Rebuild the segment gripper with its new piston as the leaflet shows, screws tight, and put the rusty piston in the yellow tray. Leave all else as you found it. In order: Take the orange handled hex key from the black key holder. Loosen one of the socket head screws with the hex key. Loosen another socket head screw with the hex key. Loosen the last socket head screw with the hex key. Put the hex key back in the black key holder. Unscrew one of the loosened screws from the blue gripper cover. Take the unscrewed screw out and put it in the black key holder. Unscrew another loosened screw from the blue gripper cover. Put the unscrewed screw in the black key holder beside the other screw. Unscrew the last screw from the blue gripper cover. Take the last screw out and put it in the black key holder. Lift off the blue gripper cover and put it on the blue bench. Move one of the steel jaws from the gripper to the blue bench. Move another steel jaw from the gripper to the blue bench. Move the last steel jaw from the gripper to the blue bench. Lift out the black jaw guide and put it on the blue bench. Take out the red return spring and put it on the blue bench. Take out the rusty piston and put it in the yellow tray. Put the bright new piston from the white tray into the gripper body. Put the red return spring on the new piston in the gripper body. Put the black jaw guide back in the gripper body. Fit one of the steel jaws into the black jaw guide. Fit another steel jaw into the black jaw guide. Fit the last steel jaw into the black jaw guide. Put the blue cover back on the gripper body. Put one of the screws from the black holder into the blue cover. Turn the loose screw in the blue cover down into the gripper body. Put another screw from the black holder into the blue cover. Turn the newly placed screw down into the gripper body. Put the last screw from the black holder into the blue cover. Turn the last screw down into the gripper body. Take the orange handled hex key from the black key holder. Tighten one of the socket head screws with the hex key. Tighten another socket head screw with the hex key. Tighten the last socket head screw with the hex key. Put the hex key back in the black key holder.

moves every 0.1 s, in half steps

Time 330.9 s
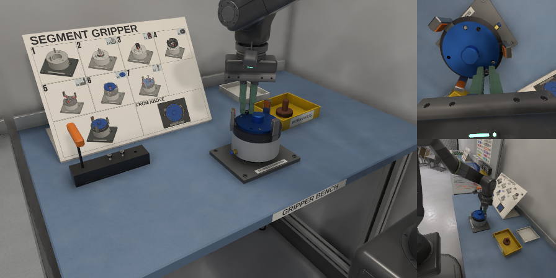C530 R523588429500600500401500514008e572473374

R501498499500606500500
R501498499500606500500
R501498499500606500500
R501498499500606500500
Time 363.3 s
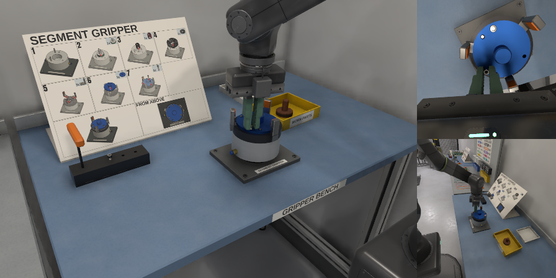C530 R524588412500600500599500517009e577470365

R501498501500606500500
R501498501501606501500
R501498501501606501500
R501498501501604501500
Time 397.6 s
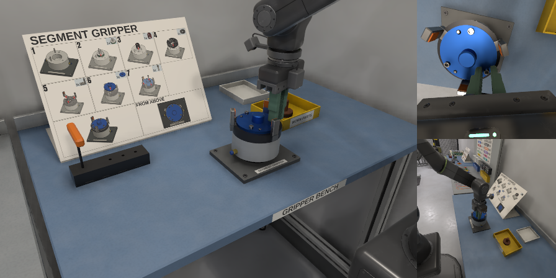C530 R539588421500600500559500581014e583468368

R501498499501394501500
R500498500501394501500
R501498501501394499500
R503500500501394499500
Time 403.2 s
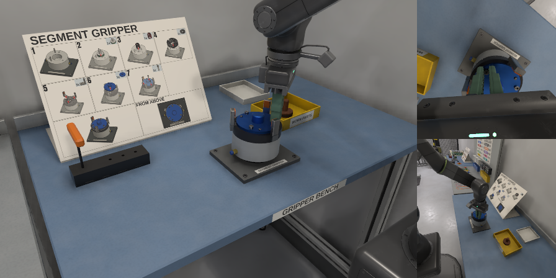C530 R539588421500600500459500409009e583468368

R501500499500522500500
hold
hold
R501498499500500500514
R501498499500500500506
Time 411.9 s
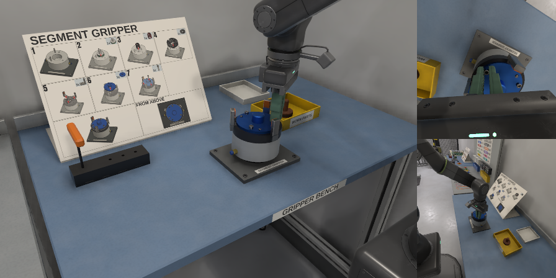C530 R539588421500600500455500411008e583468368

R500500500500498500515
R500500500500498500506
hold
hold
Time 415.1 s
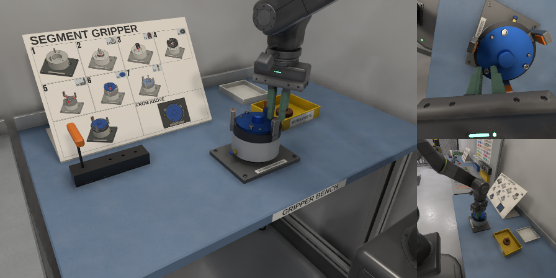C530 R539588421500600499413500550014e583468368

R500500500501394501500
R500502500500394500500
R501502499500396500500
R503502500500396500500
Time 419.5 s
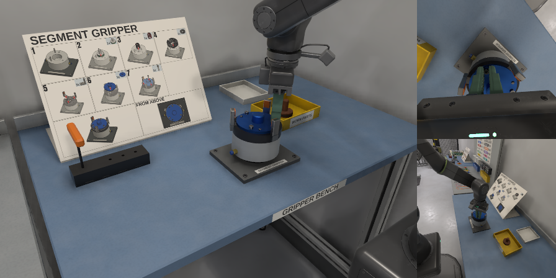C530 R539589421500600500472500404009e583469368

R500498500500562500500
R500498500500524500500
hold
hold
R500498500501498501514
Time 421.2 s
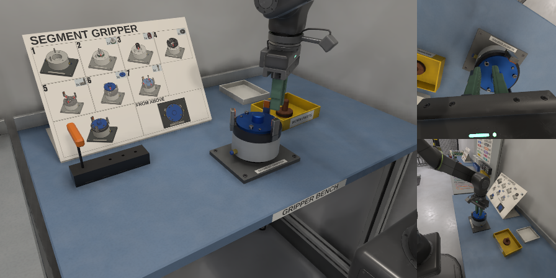C530 R539580422500600500455500411020e587467365

R490486496500482500540
R474472492500458500540
R449466487500432500540
R427468484500412500540
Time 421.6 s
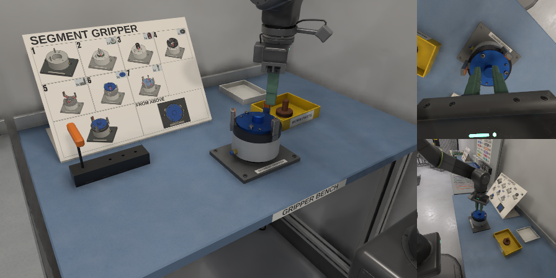C530 R533576420500600500483500402020e587467364

R413476481500400500540
R409484480500396500540
R406490480500392500540
R403492480499392501540
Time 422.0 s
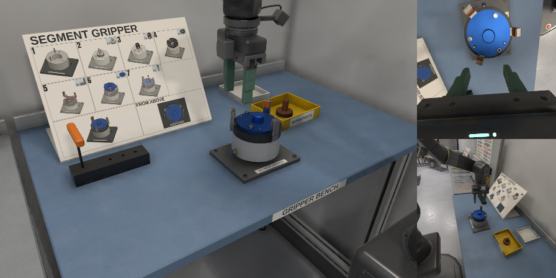C530 R516572417500600500547500412060e577470365

R400492480499392501536
R402490479500392500500
R405492479500392500500
R405494481499392501500
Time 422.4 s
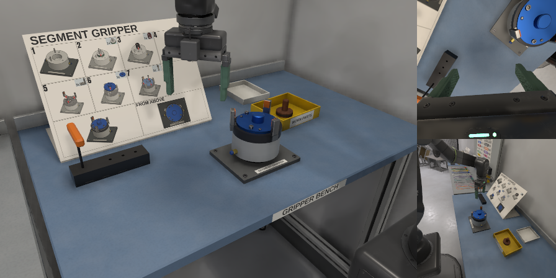C530 R494570412501600500596500474103e564475366

R403498483499392501500
R403500483500394500500
R403502480500394500500
R403504480499392501500
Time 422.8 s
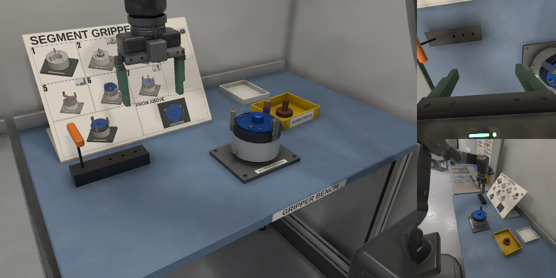C530 R470570407501600500581499559103e548483367

R405506479499392501500
R406508477500392503500
R407510476500392503500
R409514477499394501500
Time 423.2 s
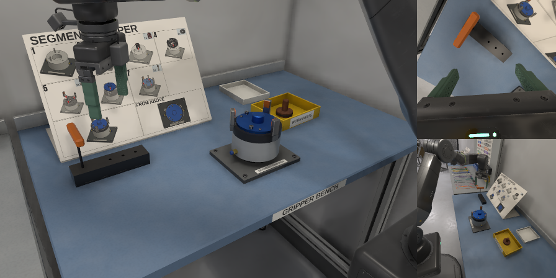C530 R449572402500600500513500599103e533496366

R415520480500400500500
R427528484501412501500
R456532488500440503500
R483530498500466503500
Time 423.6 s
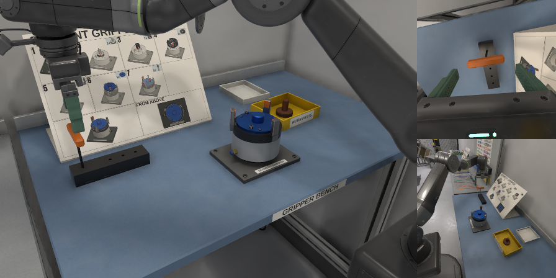C530 R434578399500600500452500588103e520511366

R497518500
R501506499500496500500
hold
hold
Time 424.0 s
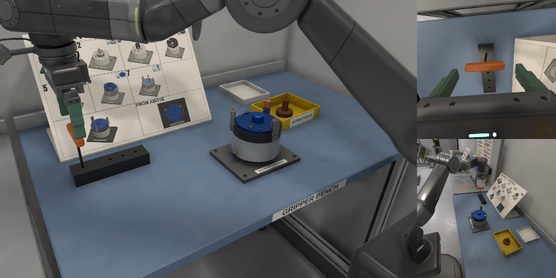C530 R433581399500600500446500584103e519512366

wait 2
R504498501
R506496500
R506496500
hold
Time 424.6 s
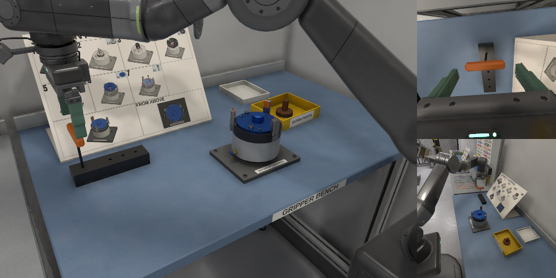C530 R434581399500600500446500584103e520511366

hold
R503514500500498500500
R501532499501498499500
R501544499501498499500
R501544499501498499500
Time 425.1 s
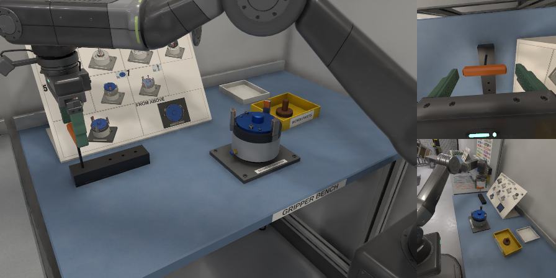C530 R433585399501600500446500584103e518513366

R503536500
R503526500
R503512500
hold
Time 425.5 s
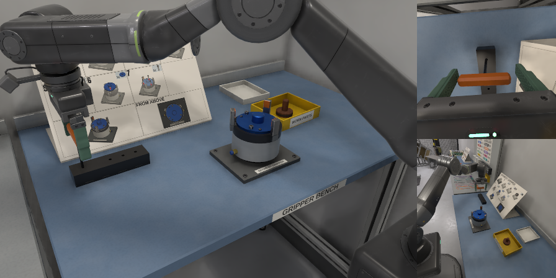C530 R433593399502600501445500583103e517515366

hold
R503496500500498500460
R503496500500498500460
R503498500500500500460
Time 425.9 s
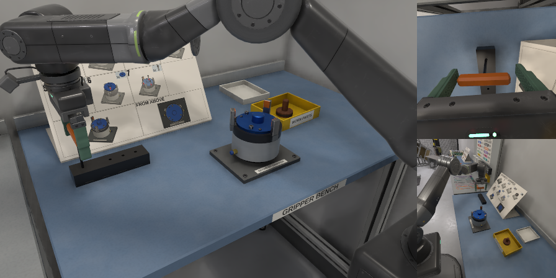C530 R433593399502600501444500583098e517515366

hold
R503498500501500501460
R503498500501500501490
R501496499500500500490
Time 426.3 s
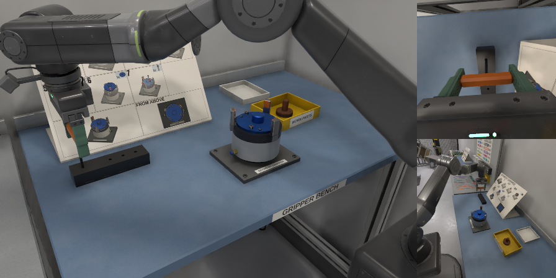C530 R433593399501600501444500583079e517515366

R503484497500500500490
R504472498
R503464497
R501466499
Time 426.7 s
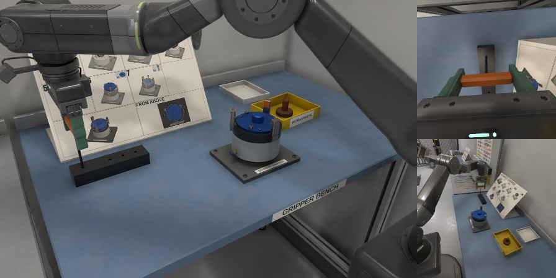C530 R433587399501600501444500583079e518514366

R500468500
R501470499
R503482500
hold
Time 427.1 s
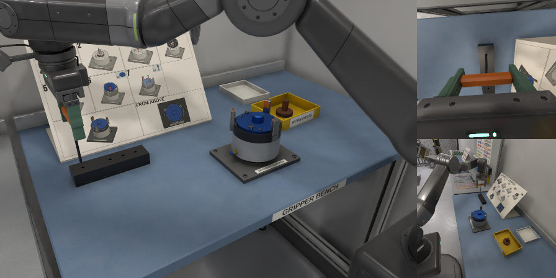C530 R433583399501600501444500583079e519513366

hold
hold
R517480502500490500500
R534462510500476500500
R560450518499462501500
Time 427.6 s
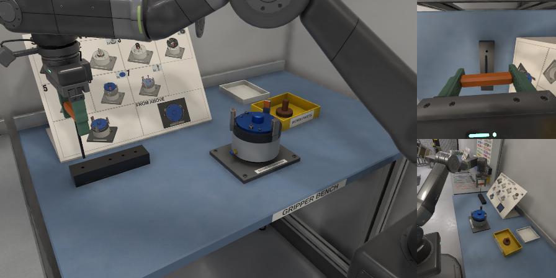C530 R436579400501600501438500578079e521509366

R580452526499454501500
R593454530500450500500
R598458530500448500500
R601460530500448500500
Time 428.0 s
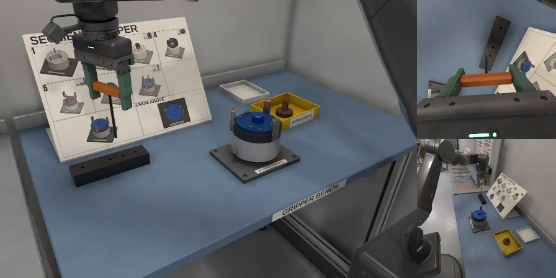C530 R452571405500600501416500555079e537492367

R601460530499448499500
R601466530499446499500
R600470531500446500500
R601470530500448500500
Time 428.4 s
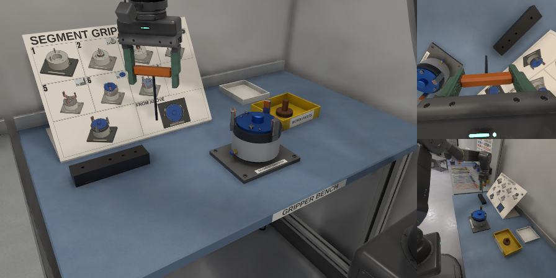C530 R476563413499600500401499513079e554480368

R604472530499448499500
R603476531499448499500
R603478534500446500500
R603480534501446499500
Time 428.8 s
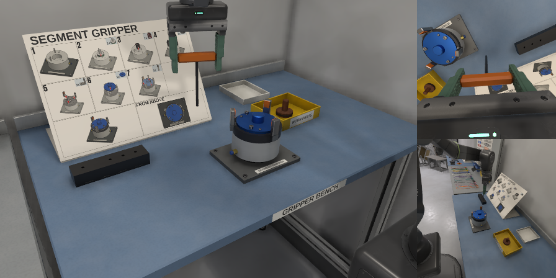C530 R497558420499600499403499474079e569473368

R604484533501448499500
R603494534500450500500
R596504533500452500500
R569514524501462499500
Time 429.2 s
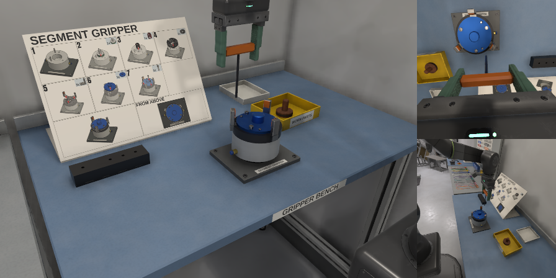C530 R516557427499600499417499444079e582469367

R540518513501474499500
R516512507
R504504501500496500500
hold
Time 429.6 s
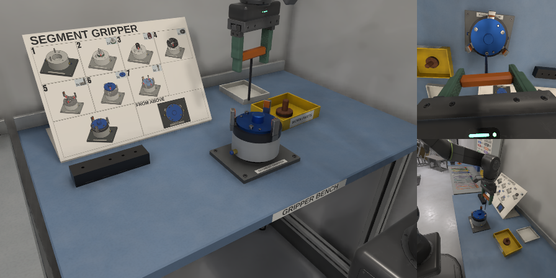C530 R524560430500600500428500431079e583468367

hold
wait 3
R500500500
hold
hold
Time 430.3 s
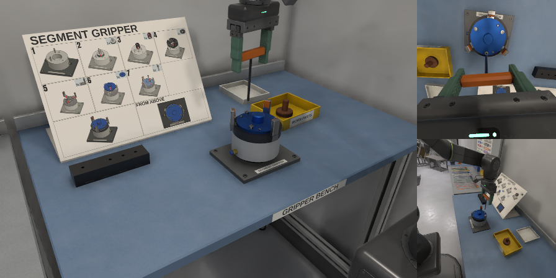C530 R523560430500600500428500431079e583468367

R501498499
hold
R501506499
R500518497
R500526497
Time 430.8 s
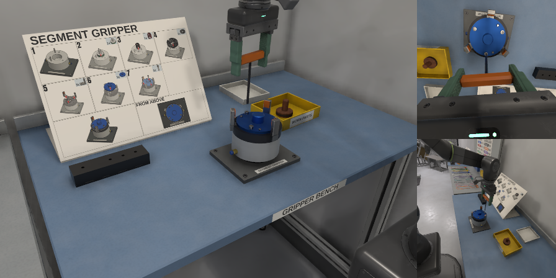C530 R523563429500600500428500431079e582469367

R501526499
R501518499
hold
R501500499
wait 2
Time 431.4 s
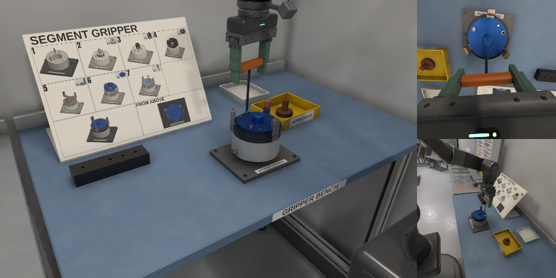C530 R523566429500600500428500431079e581469368

R501502499
R503506500
R503510500500506500500
R503512500500518500500
